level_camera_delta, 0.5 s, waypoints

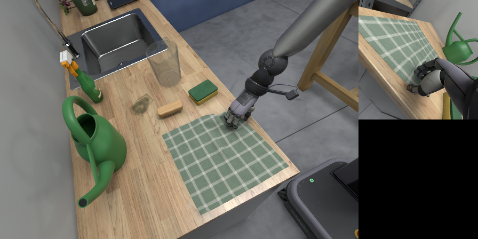R 107 531 329, -1 100 -1, -85 -1 -53, 31, tips 12 17 105, 18 61 106, 3 61 105, -10 61 102. Camera 543, -15 82 56, 98 18 0

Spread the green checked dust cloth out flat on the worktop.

R501504501500500499480t500510500i500487500m500490500r500490500
